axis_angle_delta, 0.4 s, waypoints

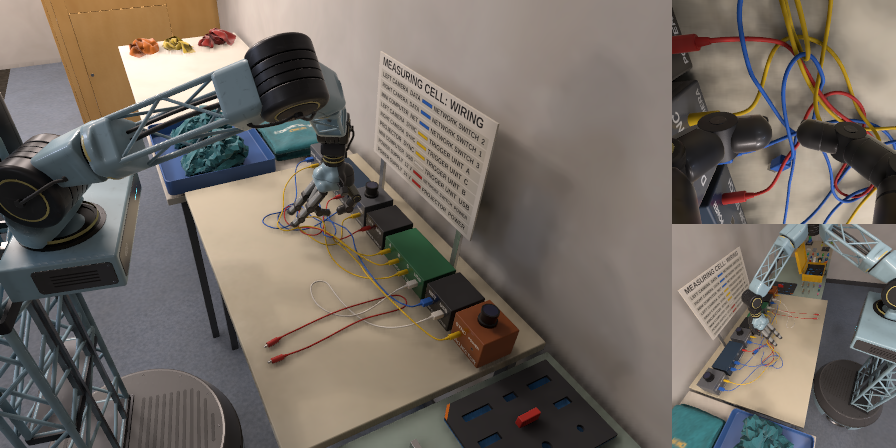R 672 241 74, 1 0 -100, -100 -3 -1, 17, tips 0 -21 158, 30 122 160, 0 20 160, -30 120 161. Base. Camera 413 -843 909, 19 76 -62, 97 -23 1

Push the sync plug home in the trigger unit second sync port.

position: 0.0 -1.1 -3.2; rotation: 0.00 -0.04 -1.00 9.1; gripper: 1.0; thumb: 0.0 0.3 -0.2; index: 0.0 -0.1 0.0; middle: 0.0 -0.8 -0.3; ring: 0.0 0.1 -0.1
base: 0.0 0.0 0.0
